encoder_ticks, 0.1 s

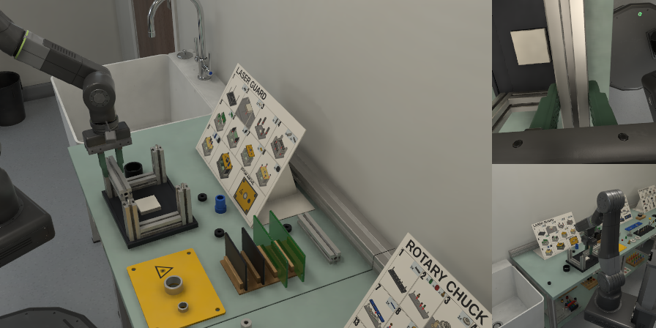R joints 35 16 108 -2 55 76, 299 -260 1018, -1 -3 -100, -94 34 0, 30. Torso joints 477. Base. Camera -377 -1413 1923, 59 58 -57, 70 -72 -1
2450,2232,3278,2020,2675,2911,30,477,0,0,2048

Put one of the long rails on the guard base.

2455,2235,3274,2034,2680,2898,0,477,0,0,2048
